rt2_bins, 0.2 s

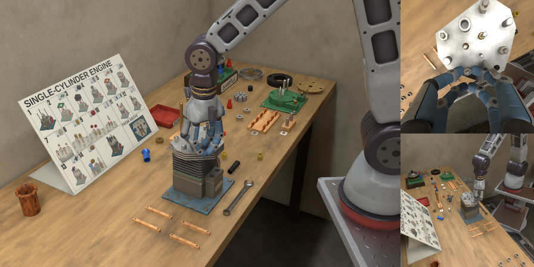R 699 -128 186, 1 -1 -100, -90 -44 -1, 11, tips 18 -12 146, 18 15 146, -18 7 147, -18 -6 147. Base. Camera 755 753 761, -5 -85 -52, -100 6 0

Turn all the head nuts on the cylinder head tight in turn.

0 128 128 128 128 128 128 255 128 151 109 128 98 99 128 100 97 128 156 96 128 128 128
